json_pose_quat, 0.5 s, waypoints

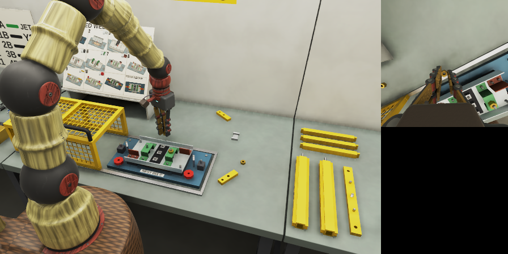R 536 -104 873, 1 0 -100, -49 -87 0, 16. Camera -364 -461 1603, 77 22 -60, 25 -97 -2
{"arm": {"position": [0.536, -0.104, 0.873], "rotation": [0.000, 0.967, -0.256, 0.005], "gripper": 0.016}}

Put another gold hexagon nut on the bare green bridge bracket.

{"arm": {"position": [0.435, -0.083, 0.933], "rotation": [0.001, 0.969, -0.247, 0.001], "gripper": 0.009}}
